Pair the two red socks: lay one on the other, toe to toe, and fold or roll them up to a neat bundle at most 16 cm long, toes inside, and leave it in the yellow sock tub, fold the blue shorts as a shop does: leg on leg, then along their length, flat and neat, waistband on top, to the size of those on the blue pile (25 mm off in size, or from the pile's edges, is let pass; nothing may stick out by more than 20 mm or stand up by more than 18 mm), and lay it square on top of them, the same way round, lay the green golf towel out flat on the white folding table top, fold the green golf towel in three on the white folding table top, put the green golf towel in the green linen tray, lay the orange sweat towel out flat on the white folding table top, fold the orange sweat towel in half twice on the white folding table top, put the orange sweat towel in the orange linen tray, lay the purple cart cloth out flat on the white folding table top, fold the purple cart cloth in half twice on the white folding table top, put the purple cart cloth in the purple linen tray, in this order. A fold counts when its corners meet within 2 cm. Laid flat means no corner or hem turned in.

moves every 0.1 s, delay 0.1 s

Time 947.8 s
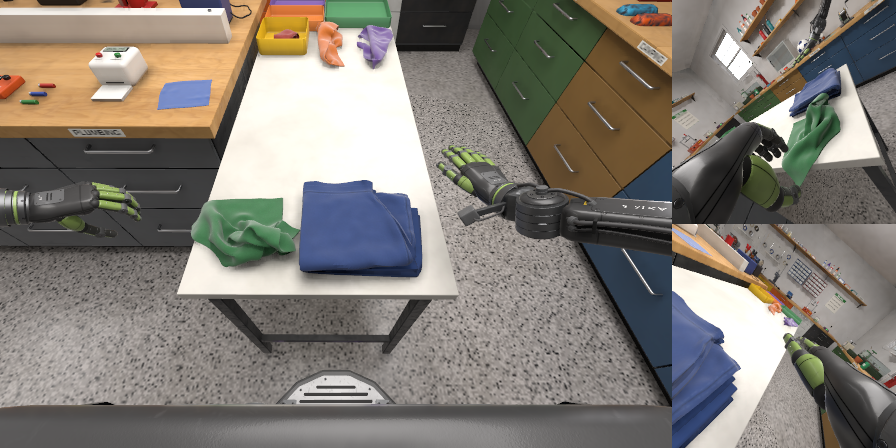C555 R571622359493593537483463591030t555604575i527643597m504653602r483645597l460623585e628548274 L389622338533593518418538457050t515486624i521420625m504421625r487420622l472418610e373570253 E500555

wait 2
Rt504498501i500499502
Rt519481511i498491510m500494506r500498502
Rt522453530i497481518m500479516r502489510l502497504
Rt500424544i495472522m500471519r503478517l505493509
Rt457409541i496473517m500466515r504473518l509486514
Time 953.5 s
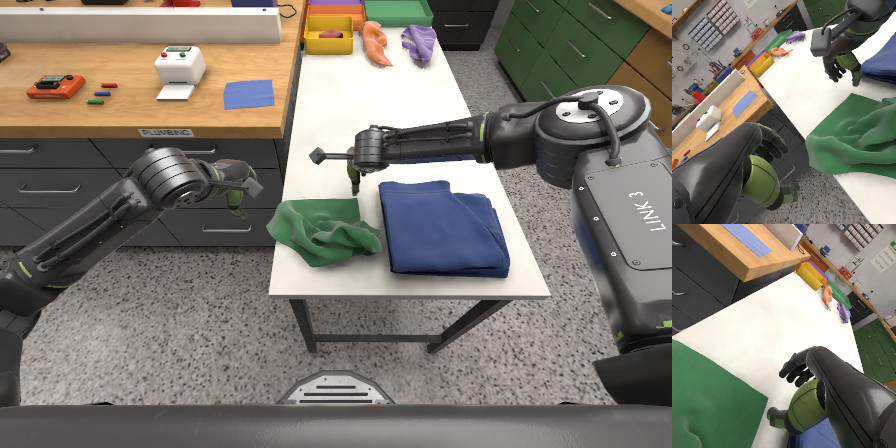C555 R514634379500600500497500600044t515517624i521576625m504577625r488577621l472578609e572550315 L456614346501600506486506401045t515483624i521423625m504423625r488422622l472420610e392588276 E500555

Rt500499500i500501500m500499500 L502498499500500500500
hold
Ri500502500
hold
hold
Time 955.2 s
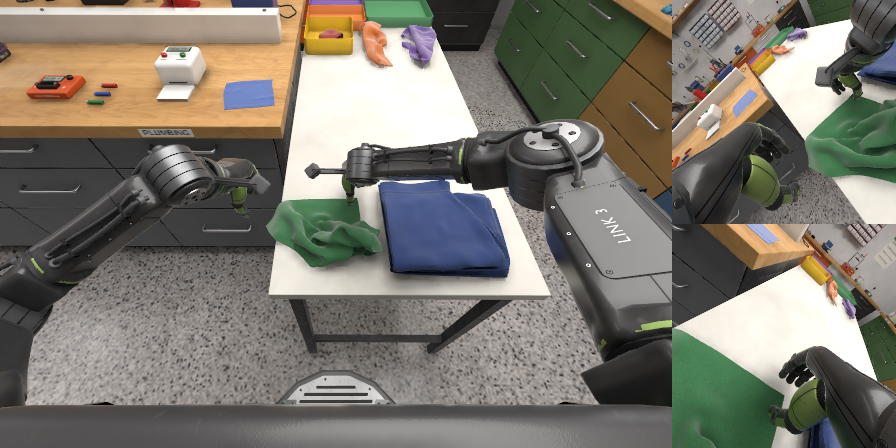C555 R511645378500600499497501600042t515519624i521576625m504575625r488577621l472578609e569559315 L457614347501600506488506401045t515483624i521423625m504423625r488422622l472420610e393589277 E500555

R499508499501501500500 L501499500
R499506498
hold
hold
hold
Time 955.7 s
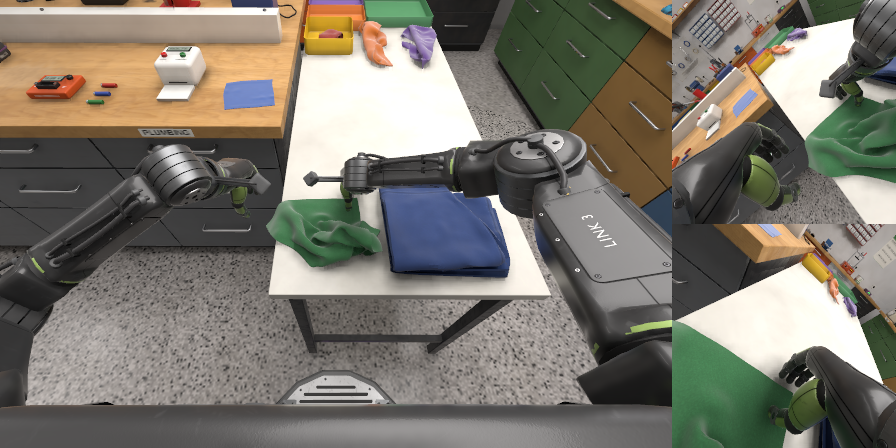C555 R511649378500600500498500600042t515519624i521576625m504575625r488577621l472578609e567562315 L457614347501600505488506401045t515483624i521423625m504423625r488422622l472420610e393589277 E500555

R501499499
R501500499
R501501499
R501501499
R501501499
R501501499
R501501499
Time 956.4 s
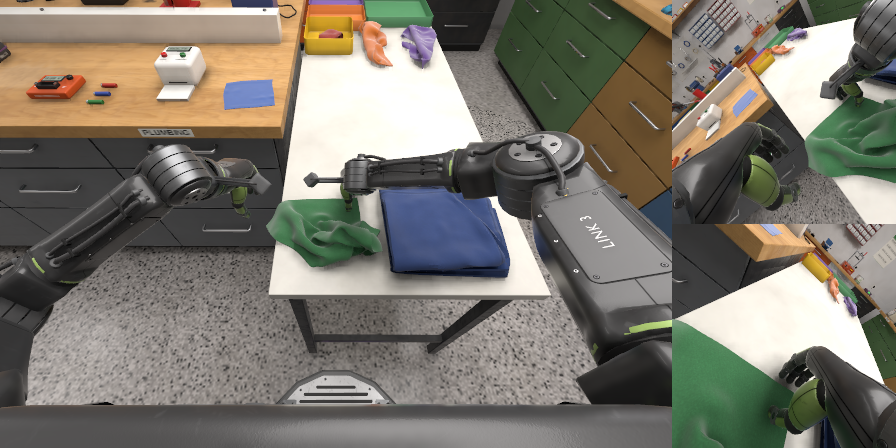C555 R511650378500600500498500600042t515519624i521576625m504575625r488577621l472578609e566563315 L457614347501600505488506401045t515483624i521423625m504423625r488422622l472420610e393589277 E500555

R501502499
Rt499500500
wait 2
R501501498t500502500i500498500r500493500l500494500
R501501497t500507499i500496499m500498499
R501501496t500504500i500495500m500495500r500496500l500496500
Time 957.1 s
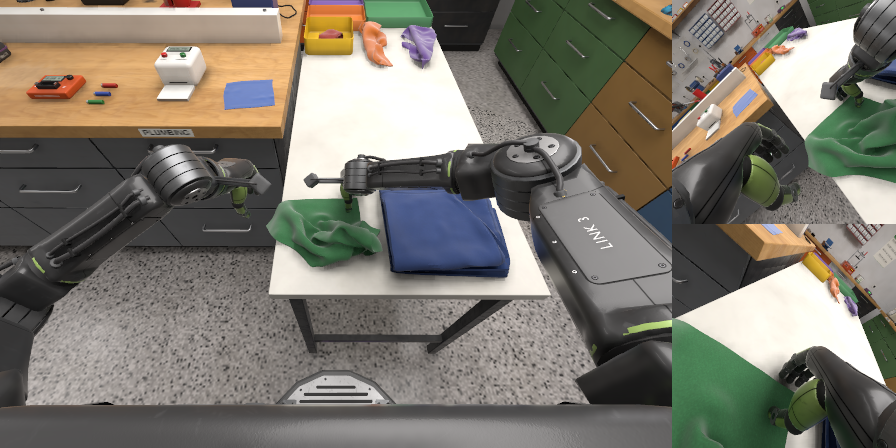C555 R511650378500600500498500600042t515518624i521575625m504575625r488575621l472577609e566564315 L457614347501600505488506401045t515483624i521423625m504423625r488422622l472420610e393589278 E500555

R502501495t500504500i500495500r500498500l500499500
R502501496t500503501m500496501r500497500l500497500
R502501496t500503500i500495500m500495500
R501501495t500503500i500495500m500495500r500496500l500495500
R501502495t500504500i500495500m500495500r500496500l500496500
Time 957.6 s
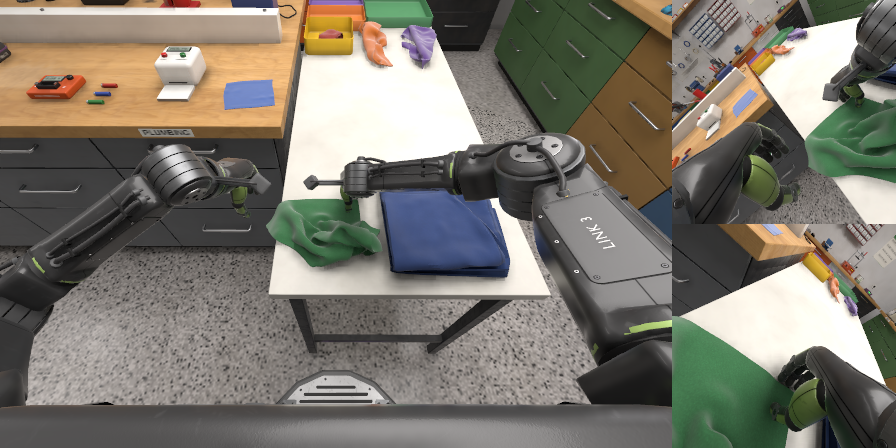C555 R511650376500600500498500600030t515524624i521569625m504569625r488568621l472570609e567563315 L457614347501600505488506401045t515483624i521423625m504423625r488422622l472420610e393589278 E500555

R502501495i500495500m500495500r500496500l500494500
R502501495t500502501i500495500m500495500r500496500
R501501496t500508501i500495500m500495500r500496500l500494500
R501502495t500503501i500495500m500495500r500496500
R502502495t500504500i500495500m500495500r500496500l500494500
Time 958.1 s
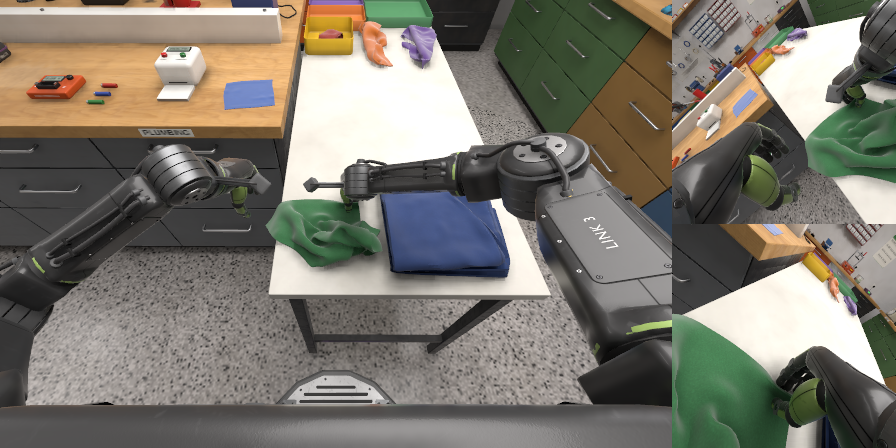C555 R511650375500600500498500600015t515531624i521561625m504561625r488562621l472563610e568563315 L457614347501600505488506401045t515483624i521423625m504423625r488422622l472420610e393589278 E500555

R502502496t500506500i500495500m500495500r500496500l501494500
R502502496i500494500m500495500r500496500l501494500
Rt500505500i500494500m500495500r500496500l500494500
R502502498t500506499i500493499m500494499r500496500l500494500
Rt500505499i500491498m500493499r500496500l500495500
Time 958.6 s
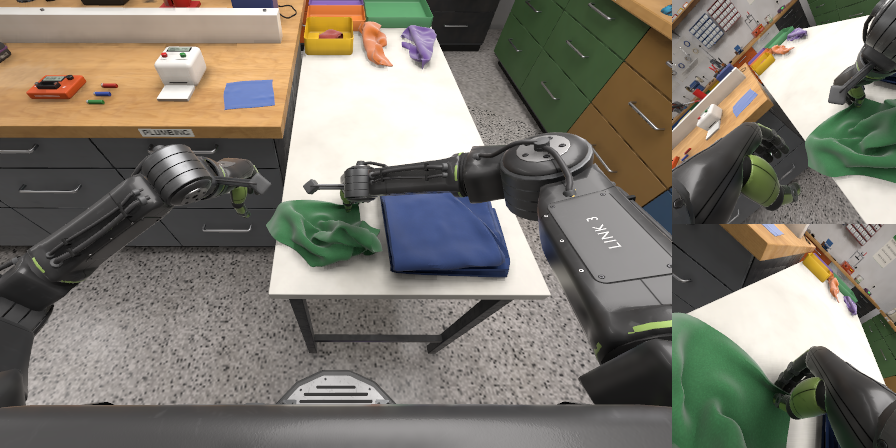C555 R511650374500600500498500600004t515537625i521556627m504556626r488556621l472554610e569563315 L457614347501600505488506401045t515483624i521423625m504423625r488422622l472420610e393589278 E500555

Rt500503499i499496499m500493499r500495500
Rt500506498i499495498m500497498r500493500
Rt501513496i499492497m500496497
Rt502519494i499490496m501495497
Rt502522493i499490496m501493497
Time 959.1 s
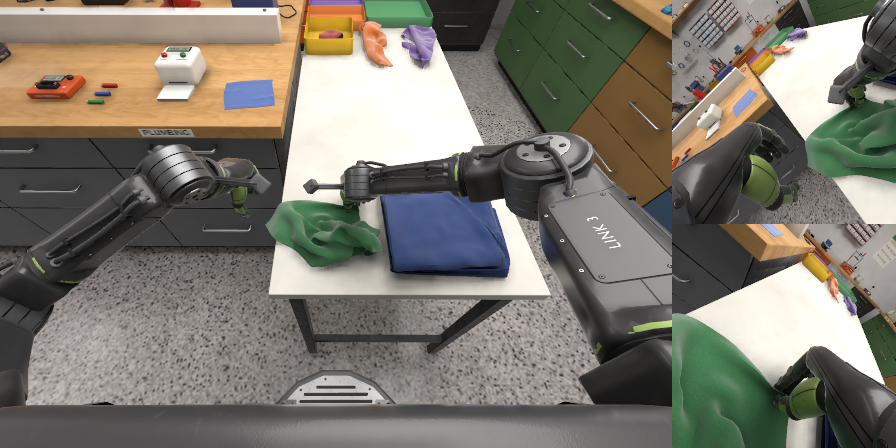C555 R511650374500600500498500600003t515534626i521551626m504553626r487549622l472549610e569563315 L457614347501600505488506401045t515483624i521423625m504423625r488422622l472420610e393589278 E500555

hold
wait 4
R501497499
R502494498
R502489499500500501500
R501484500
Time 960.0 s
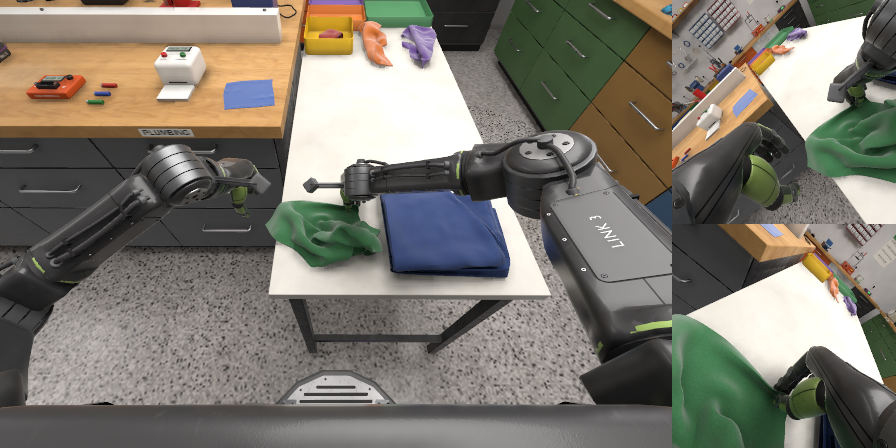C555 R511649373500600500498500600003t515535626i521551626m504554627r487548622l472549610e569562314 L457614347501600505488505401045t515483624i521423625m504423625r488422622l472420610e393589277 E500555

R501481499
R501480500
R501480502
R502480502e502486501
R502480503
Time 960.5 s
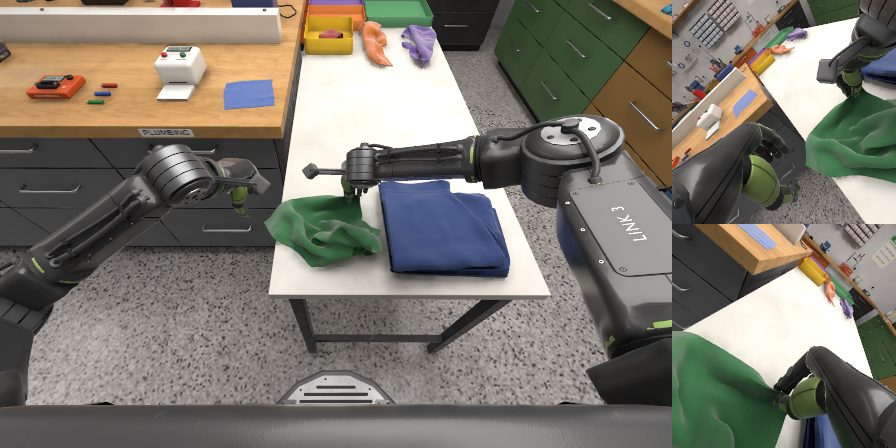C555 R511639374499600500498500600003t515535626i521551626m504554627r487548622l472549610e572557315 L457614347501600505488506401045t515483624i521423625m504423625r488422622l472420610e393589277 E500555

R502480504
R503480506
R504480507
R504483507
R504487506
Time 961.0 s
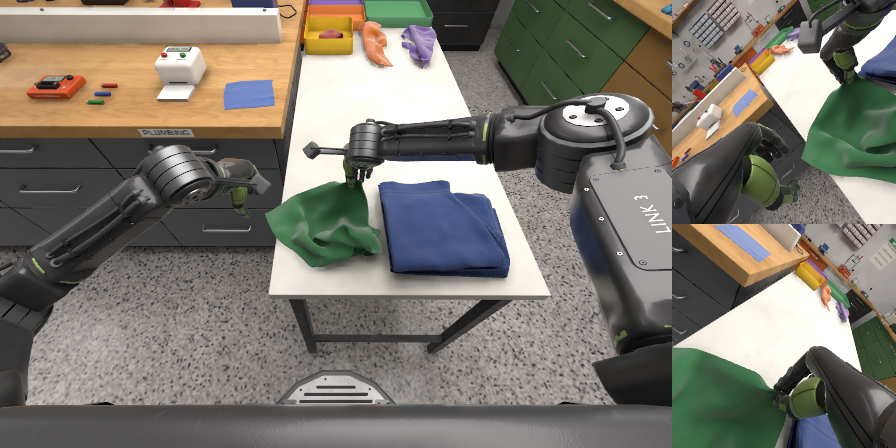C555 R512629378500600500498500600003t515535626i521551626m504554627r487548622l472549610e574551315 L457614347501600505488505401045t515483624i521423625m504423625r488422622l472420610e393589277 E500555

R503490504
R502493502
R501496500
hold
hold
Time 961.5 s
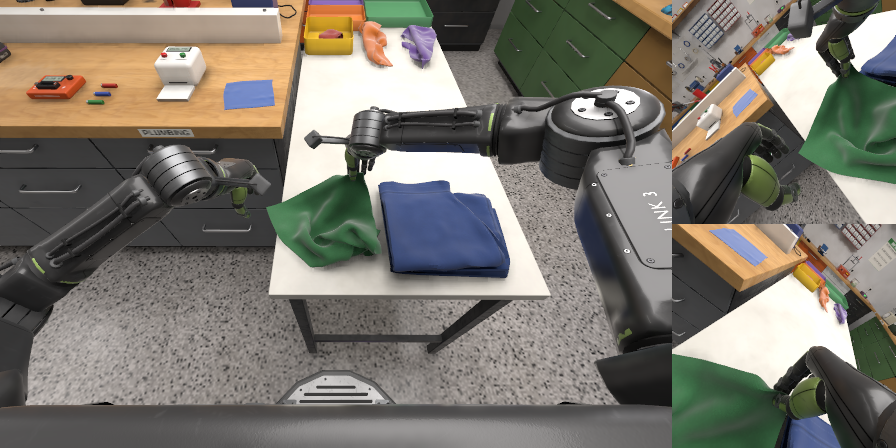C555 R513625380500600500498500600003t515535626i521551626m504554627r487548622l472549610e574549315 L457614347501600505488506401045t515483624i521423625m504423625r488422622l472420610e393589277 E500555

hold
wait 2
R502498502500499500500 L501501501500499500500
R504498505 L503503504500498500500m500501500l500501500
R506497507501499500500 L505506508500497500500
R507497509501498500500 L506507511500496500500r500501500
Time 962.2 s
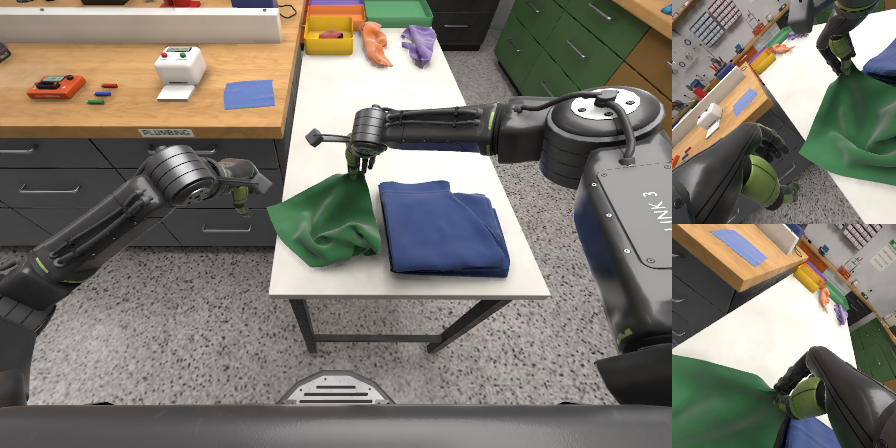C555 R513625381500600500497500600003t515535626i521551626m504554627r487548622l472549610e574549315 L457615348501600505489505401045t515483624i521423625m504423625r488422622l472420610e394590278 E500555

R509497511501498500500e500499500 L506508512499495500500
R509498512501497500500e499499500 L506509513499494500500
R508497512502497500500 L506510513500494500500
R508496512502498500500 L506509513500494500500t500499500i500501500l500501500
R508497512501498500500 L506509513500495501500
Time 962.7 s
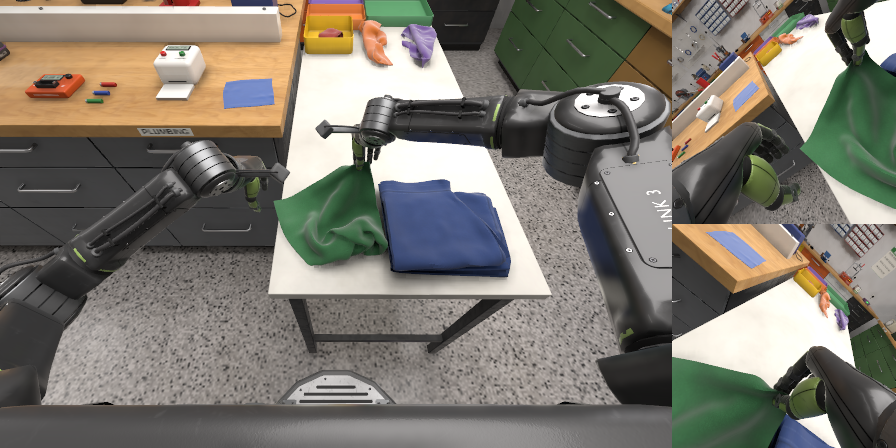C555 R517623387500600502493498600003t515535626i521551626m504554627r487548622l472549610e574548315 L460619355501600504499504400044t515483624i521423625m504424625r488423622l472421610e401593283 E500555

R508497512501497500500 L506509514500495501500r500501500
R508497512502497500500 L506509514500495500500m500501500
R508497512502498500500 L506509513500495500500
R507497510501498500500 L505508510500495500500
R506497508501498501500 L504507508501496500500
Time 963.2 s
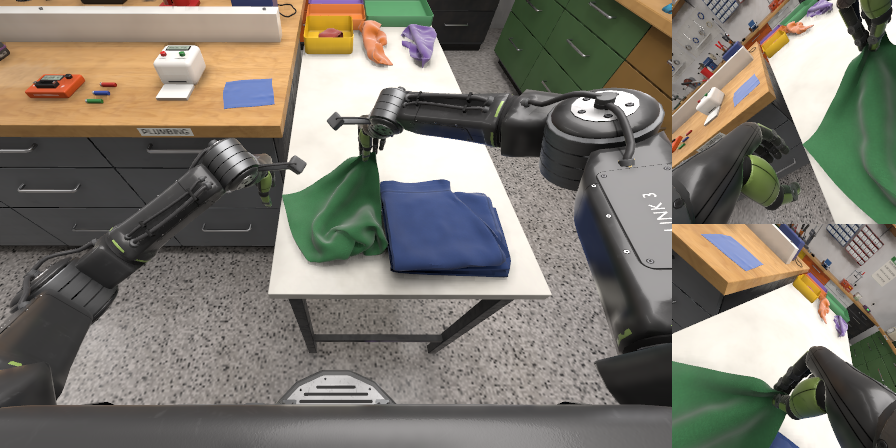C555 R521622395500600504488496599003t515535626i521551626m504554627r487548622l472549610e574550315 L463625363500600503508503400043t515482624i521424625m504424625r488424622l472422610e409595287 E500555

R505498505 L503505506501497500500
R503498503501499500500 L503503504500498500500
R501498501
L500499500
hold
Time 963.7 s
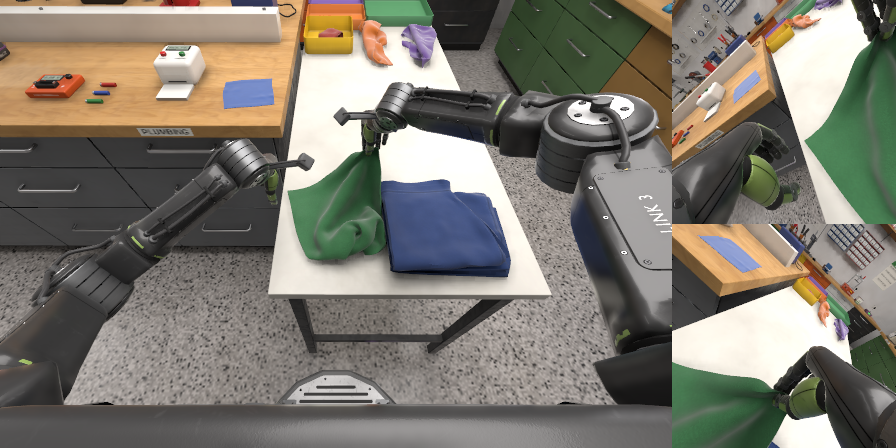C555 R523622398499600505486495599003t515535626i521551626m504554627r487548622l472549610e574551315 L464628366500600503514503401043t515482624i521424625m504425625r488424622l472422610e412596289 E500555

hold
L503500505500499500500
L507501512500498500500
L510503517499497500500
R501499499 L510506521499497500500
L511510522499497500500e523494514
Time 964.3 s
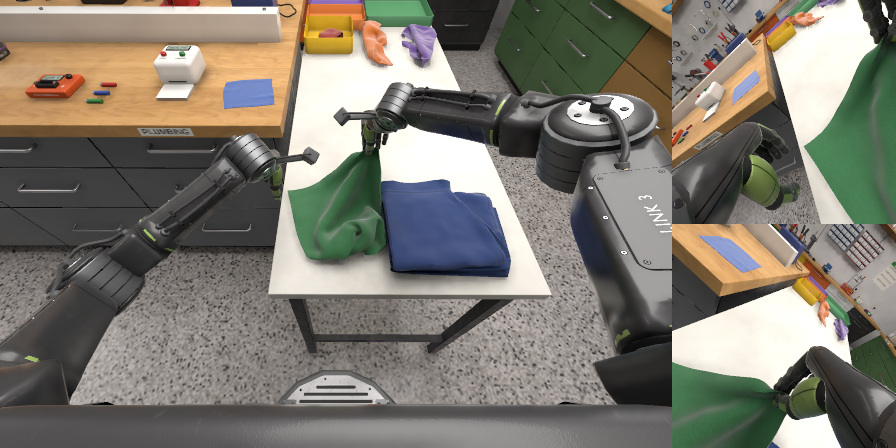C555 R523622398499600505486495599003t515535626i521551626m504554627r487548622l472549610e574551315 L467629371500600502516502401043t515482624i521424625m504425625r488424622l472422610e417596292 E500555

L510512521499496500500
L509513518500496500500
L508516514
L506518511501498500500
L504520508
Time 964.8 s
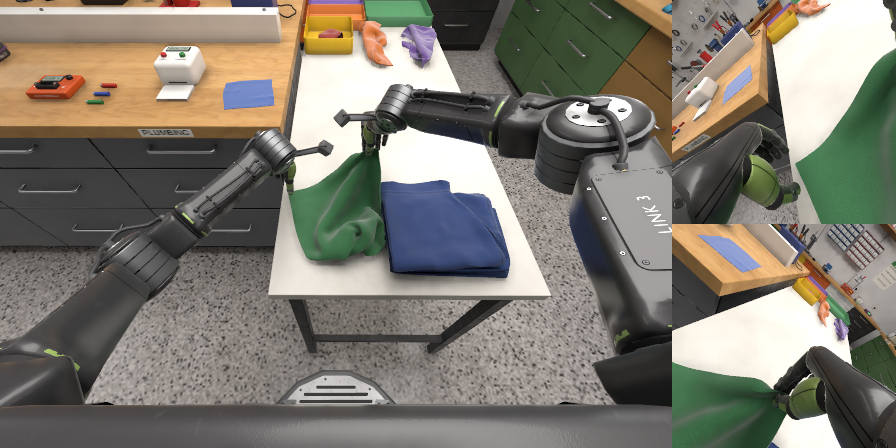C555 R523623398499600505486495599003t515535626i521551626m504554627r487548622l472549610e574551315 L472637382500600500522500402043t515482624i521424625m504425625r488424622l472422610e428595298 E500555

L503520505500499500500
L503518503500499500500
L502514501501499500500
L501510500
hold
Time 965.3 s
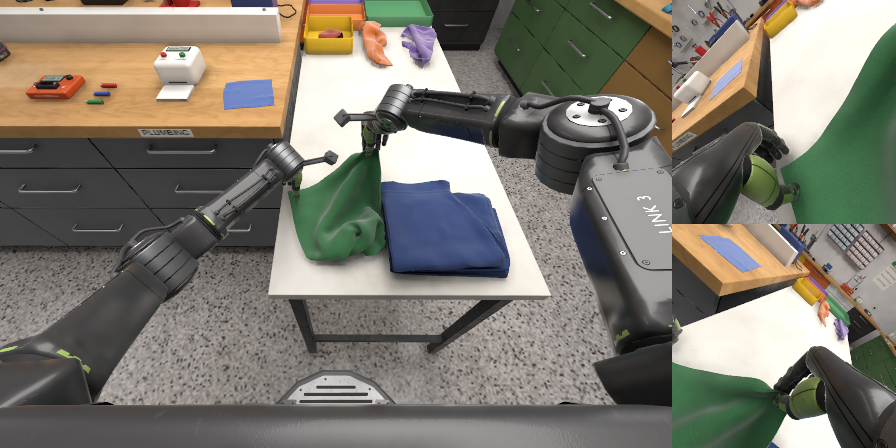C555 R523623398499600505486495599003t515535626i521551626m504554627r487548622l472549610e574551315 L473648386500600500524500403043t515482624i521424625m504425625r488424622l472422610e435597298 E500555

hold
hold
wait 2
L499499498
hold
hold
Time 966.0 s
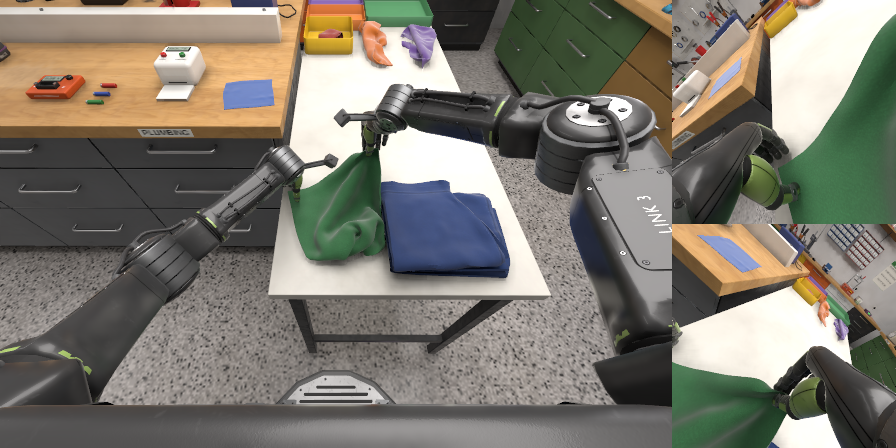C555 R523623398499600505486495599003t515535626i521551626m504554627r487548622l472549610e574551315 L473649386500600501524501403043t515482624i521424625m504425625r488424622l472422610e435597298 E500555

L500498499
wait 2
L500500499
L500501499
L500501499
L500501499
L500501498
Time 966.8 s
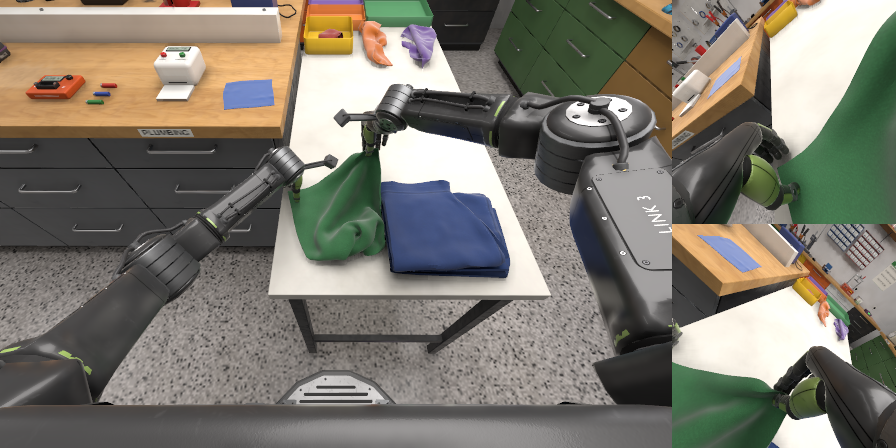C555 R523623398499600505486495599003t515535626i521551626m504554627r487548622l472549610e574551315 L473650386500600501524501403043t515482624i521424625m504425625r488424622l472422610e435597298 E500555

L500501498
L499502499
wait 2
Lr500504500l500505500
L500501497t501495500i500503500m500501500r500506500l500506500
L500501496t500495500i500505500m500505500r500505500l501503500
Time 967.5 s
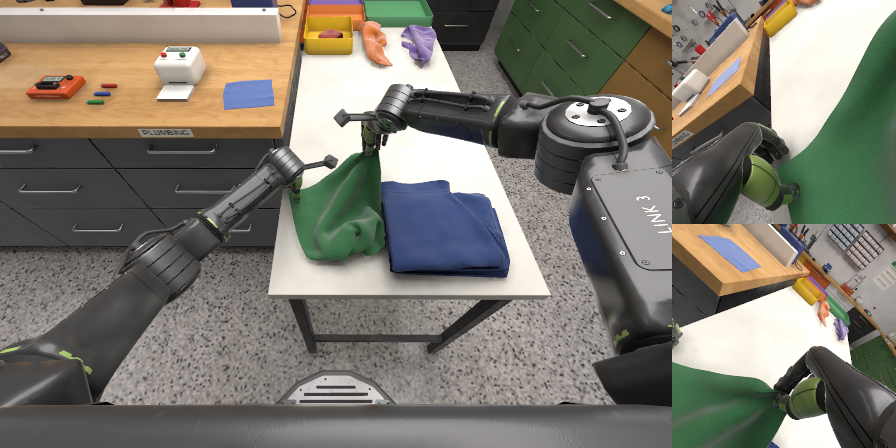C555 R523623398499600505486495599003t515535626i521551626m504554627r487548622l472549610e573551315 L473650386500600500524500403043t515482624i521424625m504425625r488426622l472424610e435597298 E500555

L500501495i500505500r500503500l501503500
L500501495t501496500i500505500m500505500r500504500l500504500
L500501496t501496500i500505500m500505500
L500501496t500497500i500505500m500505500r500505500l500505500
L500501496t500496500i500505500m500505500r500504500l500504500
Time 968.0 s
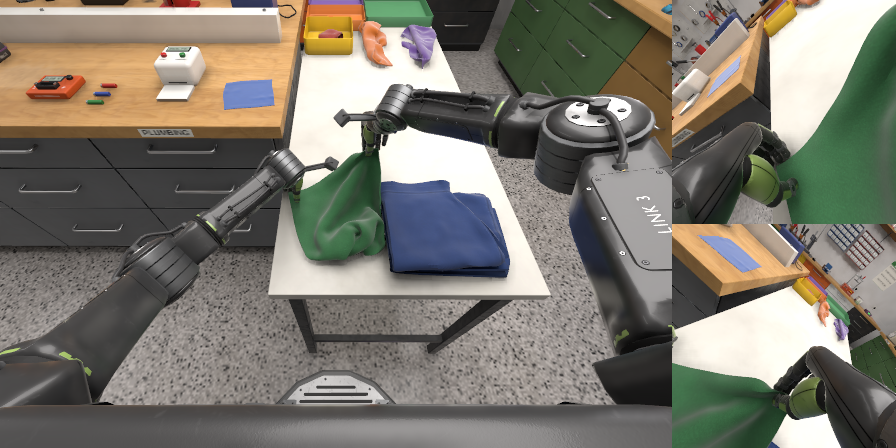C555 R523623398499600505486495599003t515535626i521551626m504554627r487548622l472549610e574551315 L474650384500600500524500403029t515476624i521432625m504432625r488433622l472430610e434598297 E500555

L500501495i500505500m500505500r500505500l500506500
L500501495t500497500i500505500m500505500r500504500
L501501496t500492500i500506500m500505500r500505500l500506500
L501502496t500497501i500505500m500505500r500505500
L500502495t500497501i500506500m500505500r500506500l500506500
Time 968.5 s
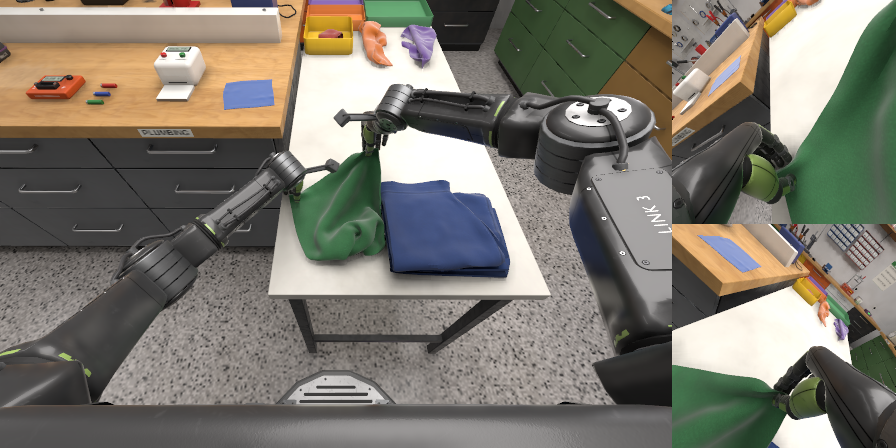C555 R523623398499600505486495599003t515535626i521551626m504554627r487548622l472549610e574551315 L474650383500600501524501403015t514469624i521440626m504439625r488439622l472438610e434599296 E500555

L500502495t501496500i500506500m500505500r500506500l501506500
L500502495t501496500i500506500m500505500r500506500l501506500
Lt500496500i500507500m500505500r500506500l500506499
Lt500496500i500507499m500506500r500506500l500506499
Lt500495500i500508498m500506499r500506500l500505500
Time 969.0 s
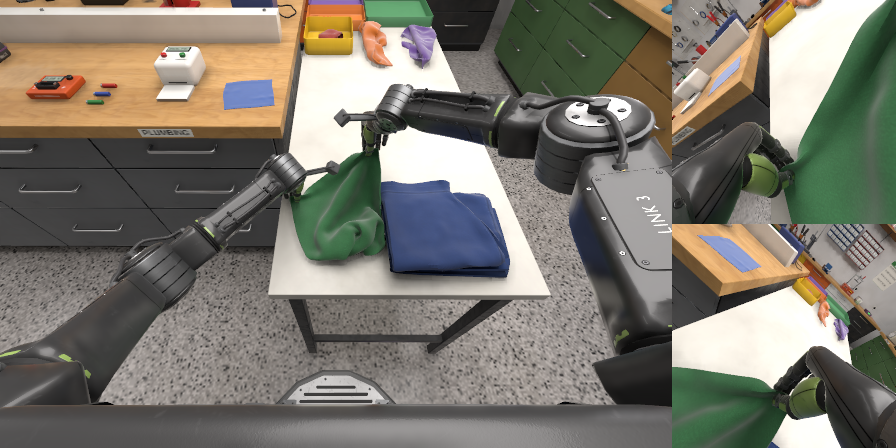C555 R523623398499600505486495599003t515535626i521551626m504554627r487548622l472549610e574551315 L474650382500600501524501403003t515464624i521446626m504446626r488448622l472447609e433599296 E500555

Lt500499500i500503499m500507499
Lt501494498i499506498m500503498
Lt501488497i499509497m500505498
Lt502482494i499511496m500505497
Lt502481494i499511496
Lm501505497
hold
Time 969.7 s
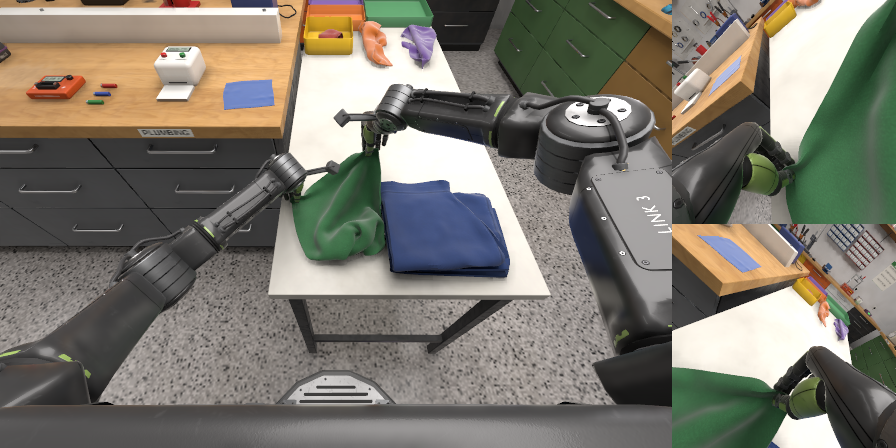C555 R523622398499600505486495599003t515535626i521551626m504554627r487548622l472549610e574551315 L474650382500600501524501403000t515463625i522448626m503449626r488453622l472451610e433599296 E500555

hold
R500497496 L499496499500501500500
R499495494500501500500 L498488500500502500500
R499492491 L497478501501503500500
R498489488500501500500 L496471500501504500500
R498487486 L495467499501505500500
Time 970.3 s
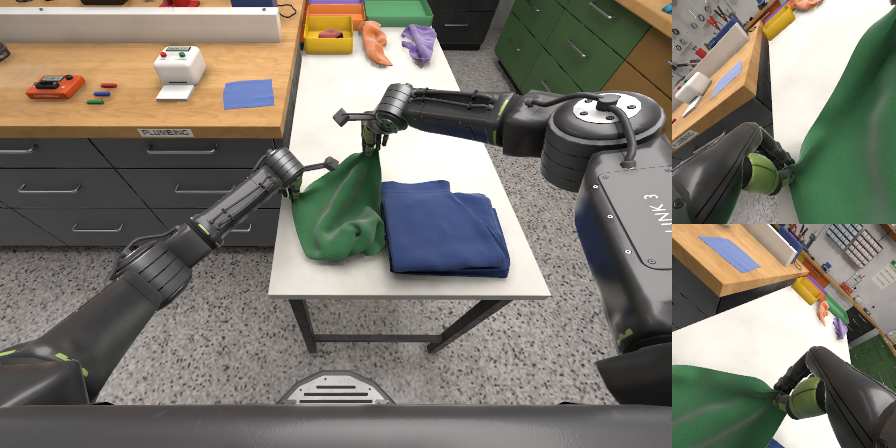C555 R523620395499600505487495599003t515535626i521551626m504554627r487548622l472549610e576548314 L473644382500600501521501402000t515463625i522448626m504449626r488453622l472451610e430597296 E500555

R498486486500502500500 L494464499501505500500
R497485487e503488499 L494463500501505500500
R497484487500501500500 L493464500500505500500
R497483488 L493465499500505500500
R496482488500501500500 L492465499501504500500e489485506
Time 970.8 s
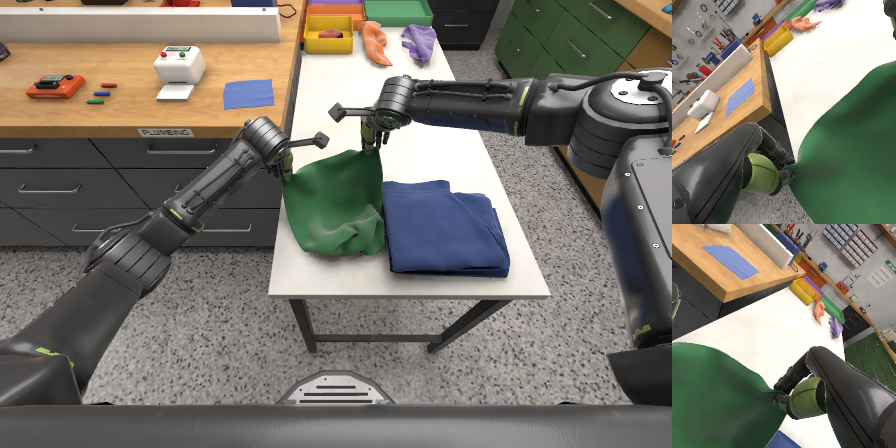C555 R522614390500600505489495599003t515535626i521551626m504554627r487548622l472549610e580543313 L471627382500600503513503401000t516463625i522448626m504450626r488453622l472451610e425593298 E500555

R495480488 L492465498502504500500
R494478488 L490466496501505500500
R494477488501500500500 L489466495501505500500
R493475488502501500500 L489466494502505500500
R493473488e499484498 L489466493502505500500
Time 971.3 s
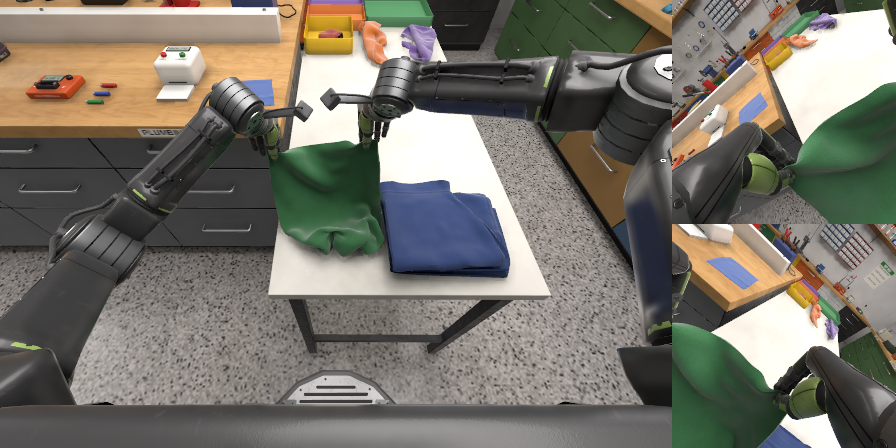C555 R519603384500600506490494599003t515535626i521551626m504554627r487548622l472549610e582537312 L466609381500600505504505400000t516463625i522448626m504450626r488453622l472451610e418586300 E500555

R493472489501500500500e498483497 L489467492501504500500
R493472490502500500500e499485497 L491466493502503500500
R494473489e500487497 L493466492502503500500
R496470490502500500500e501485496 L494464492502503500500
R498471490502500500500e502486495 L495467492502502500500
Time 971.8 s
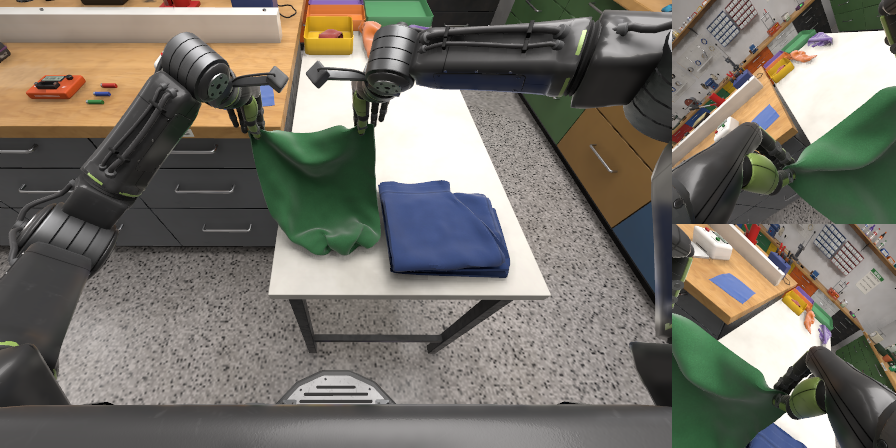C555 R515587378500600510491490599003t515535626i521551626m504554627r487548622l472549610e583526309 L460589377501600509496509401000t516463625i522448626m504450626r488454622l472451610e411578300 E500555

R499470490502500501500e502487494 L496465492503501500500
R499470490502500501500e502487494 L497465492503501500500
R499469490502500500500e502486494 L498465492502502500500
R499467491503500500500e502485494 L498464492503501500500
R500467491503500500500e502486493 L498465491503501500500
